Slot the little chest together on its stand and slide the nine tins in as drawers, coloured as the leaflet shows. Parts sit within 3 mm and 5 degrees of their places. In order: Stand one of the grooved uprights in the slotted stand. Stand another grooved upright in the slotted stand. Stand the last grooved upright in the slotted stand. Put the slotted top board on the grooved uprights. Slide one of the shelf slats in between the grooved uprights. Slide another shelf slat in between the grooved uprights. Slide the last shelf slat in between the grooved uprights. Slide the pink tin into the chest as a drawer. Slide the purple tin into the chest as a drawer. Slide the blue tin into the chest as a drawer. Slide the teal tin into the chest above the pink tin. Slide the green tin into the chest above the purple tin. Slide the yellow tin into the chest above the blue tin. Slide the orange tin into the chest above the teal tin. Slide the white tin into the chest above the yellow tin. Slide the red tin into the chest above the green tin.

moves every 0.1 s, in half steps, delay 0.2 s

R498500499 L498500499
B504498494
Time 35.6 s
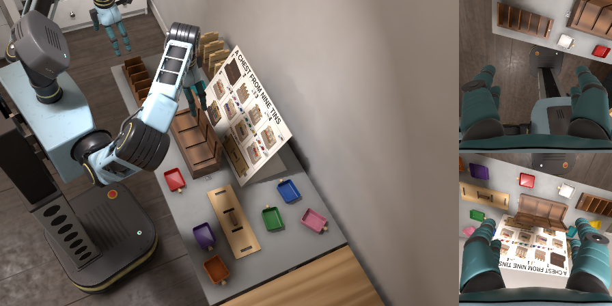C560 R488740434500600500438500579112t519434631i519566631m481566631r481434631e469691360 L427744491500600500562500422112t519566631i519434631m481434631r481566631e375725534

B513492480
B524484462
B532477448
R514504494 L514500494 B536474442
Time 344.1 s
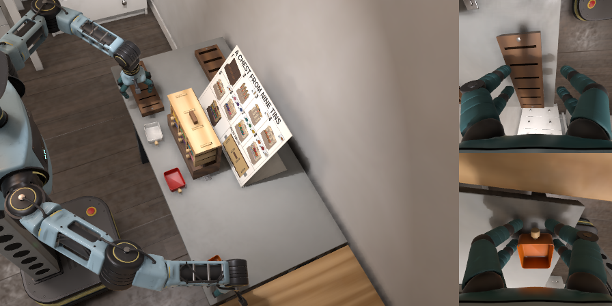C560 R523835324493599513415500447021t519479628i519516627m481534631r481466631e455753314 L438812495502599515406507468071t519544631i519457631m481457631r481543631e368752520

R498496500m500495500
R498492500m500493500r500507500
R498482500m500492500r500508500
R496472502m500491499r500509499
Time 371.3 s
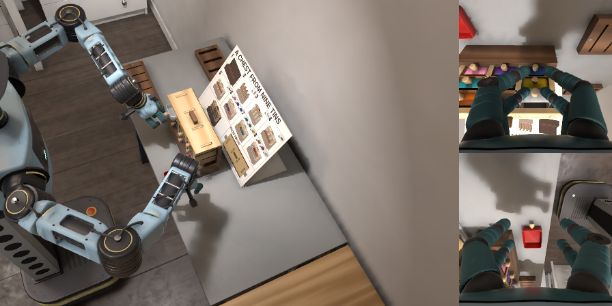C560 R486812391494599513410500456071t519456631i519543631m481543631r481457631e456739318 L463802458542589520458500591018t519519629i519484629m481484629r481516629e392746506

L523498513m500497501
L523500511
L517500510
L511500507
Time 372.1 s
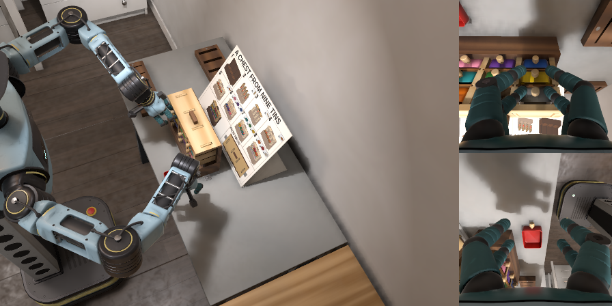C560 R486812391494599513410500456071t519456631i519543631m481543631r481457631e456739318 L470802460541589519458500591026t519522631i519479631m481479631r481521631e394747505

R495508511 L488498497
R493518523 L475498491r500501500
R490532539 L467498490
R487540549 L462498498500500504500t500506500i500493500m500494500r500506500
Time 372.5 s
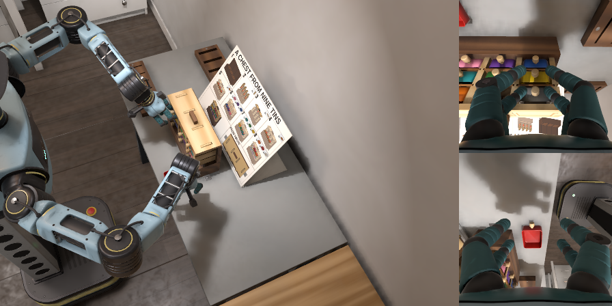C560 R486813392493599513410500456071t519456631i519543631m481543631r481457631e456739318 L469802460542589520458500591026t519522631i519479631m481479631r481521631e394747505

R485542549500500498500 L451498521495500511500t500516500i500483500m500483500r500516500
R487536545 L438498548492500519500t500515500
R488526533 L428500585487500529500e428494554
R491516523 L423500612484500536500
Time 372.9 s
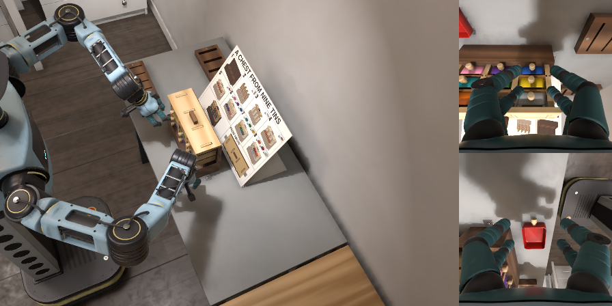C560 R484820399494599512410500456071t519456631i519543631m481543631r481457631e459741325 L462802461539590518458500591046t519532631i519470631m481470631r481530631e391747507

L422498628481500542500
L426498629481500542500
R498500500 L433498615484500538500r500501500
L443500594486500533500
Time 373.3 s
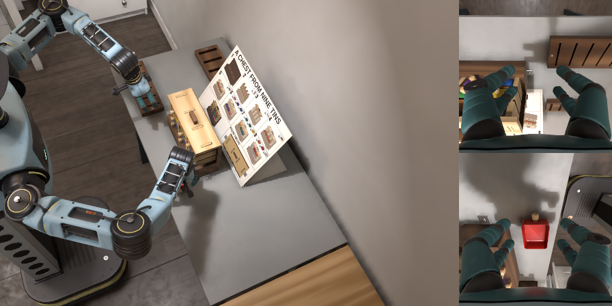C560 R483823403494599512410500456071t519456631i519543631m481543631r481457631e461742329 L449802479520598509458500591059t519538631i519463631m481462631r481537631e377746516

L461498566489500525500
L473500541494500515500
L486500521
hold
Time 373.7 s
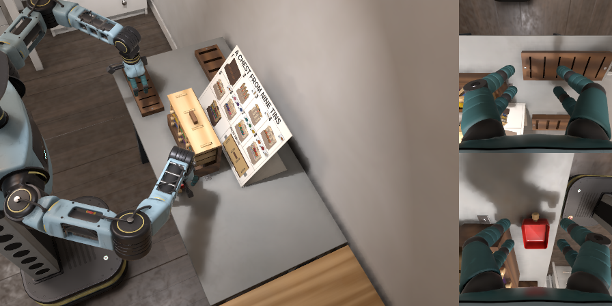C560 R483823403494599513410500456071t519456631i519543631m481543631r481457631e461743329 L440802494503600500459501591059t519538631i519462631m481462631r481538631e367748521

hold
L498498500
hold
hold
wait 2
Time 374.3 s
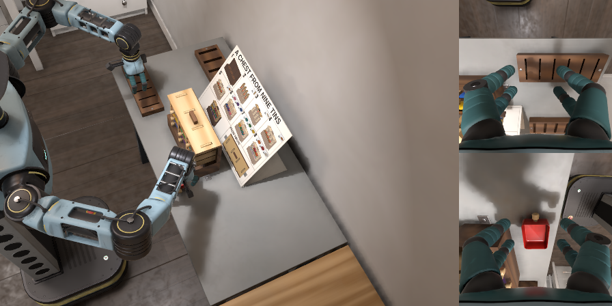C560 R483823403494599513410500456071t519456631i519543631m481543631r481457631e461743329 L438802495500600500459500591059t519538631i519462631m481462631r481538631e366748521

R498500498
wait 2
R500508496
R500520496
R500536496e505510511
R498548496
R498550496
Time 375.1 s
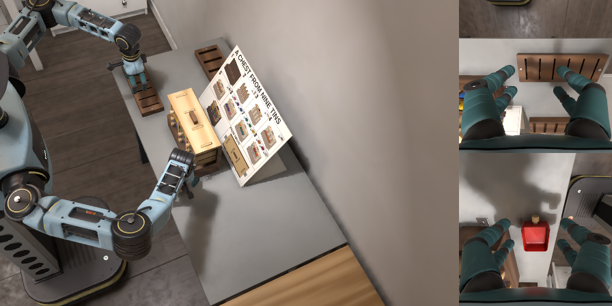C560 R483824403494599513410500456071t519456631i519543631m481543631r481457631e461743329 L438802495500600500459500591059t519538631i519462631m481462631r481538631e366748521

R498546498t500506500i500494500m500494500r500506500
R498532500t500512500i500488500m500488500r500512500
R498520500t500512500i500488500m500488500
R498510498t500503500i500494500m500494500r500506500
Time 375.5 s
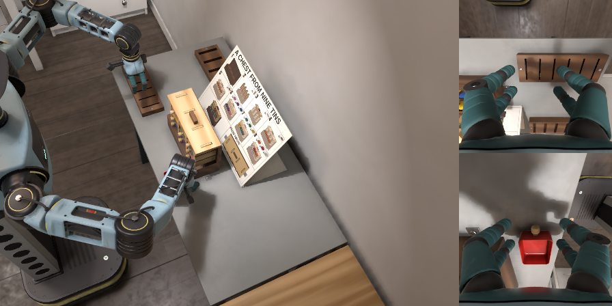C560 R483833402494599512410500456069t519457631i519543631m481542631r481458631e462746330 L438802495500600500459500591059t519538631i519462631m481462631r481538631e366747521

Rt500509498i500483497m500482497r500517497
Rt500517496i500473492m500470492r500530492
Rt500517495i500474491m500468490r500532490
Rt500495501i500510502m500496500r500504500
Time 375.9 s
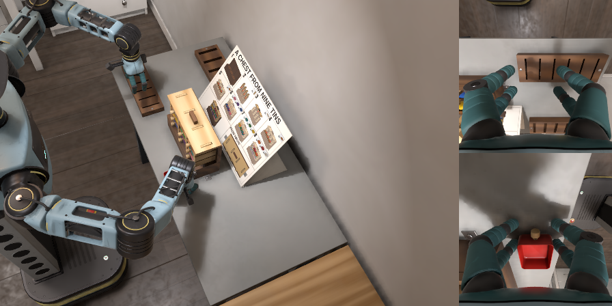C560 R483835402494599513410500456038t519471630i519526630m481534631r481465631e462747331 L438802495500600500459500591059t519538631i519462631m481462631r481538631e366747521

Rt500488503r500505500
R498496500m500495500r500506500
R498492500m500493500r500508500
R498484500
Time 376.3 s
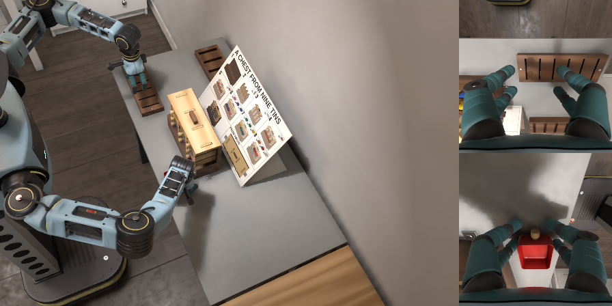C560 R483835402494599513410500456037t519472630i519525630m481535631r481464631e462747331 L438802495500600500459500591059t519538631i519462631m481462631r481538631e366747521

R498474500m500491499r500509499
R498462498r500510499
R498454498m500490498r500511498
R498456500m500489498r500512498
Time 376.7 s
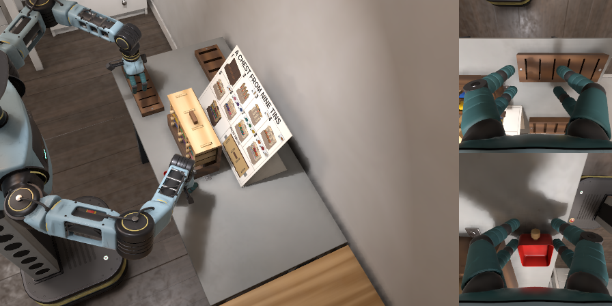C560 R483833402494599513410500456044t519470631i519530631m481535632r481465632e462746330 L438802495500600500459500591059t519538631i519462631m481462631r481538631e366747521

R498464500m500488498e498482500
R498478500m500487498r500513497
Rm500486498
Rm500485498r500514497
